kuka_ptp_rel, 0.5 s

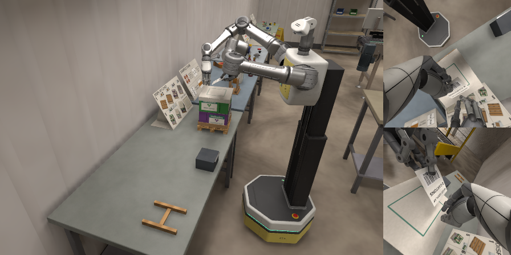R joints 109 63 -127 93 -16 44 93, 606 -168 334, 0 0 -100, 2 100 0, 7, tips 17 39 134, 25 62 135, 7 62 135, -11 63 131. L joints 99 19 -67 97 -99 94 86, 504 -129 387, 81 -15 -57, 56 -11 82, 0, tips 17 -43 134, 25 -55 135, 6 -56 135, -11 -46 60. Torso joints 831. Base. Camera 598 1536 986, 6 -86 -51, -100 -7 0

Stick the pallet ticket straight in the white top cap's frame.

R: PTP_REL {A1 0.03, A2 0.02, A3 -0.01, A4 0.11, A5 -0.04, A6 -0.08, A7 0.04}
L: PTP_REL {A1 -2.22, A2 -3.52, A3 -2.91, A4 -2.68, A5 -3.10, A6 -2.39, A7 0.62}
L: SET_thumb({thumb_x -1.0, thumb_y 0.0, thumb_z -0.3})
L: SET_middle({middle_x 0.3, middle_y -1.0, middle_z -0.1})
